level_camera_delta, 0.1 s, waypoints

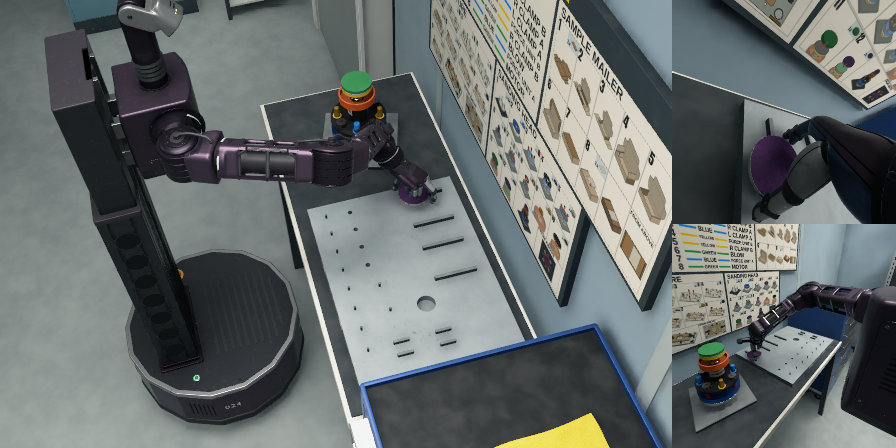R 89 1538 1312, 0 100 -1, 92 0 -39, 81, tips 13 -10 103, 20 87 105, 5 88 105, -8 34 55, -18 33 50. Base. Camera 1577, -5 78 62, 100 7 0

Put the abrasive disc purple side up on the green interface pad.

R500499500500500500493t500510501i500495500m500495500r500500499l500500499 B500500500
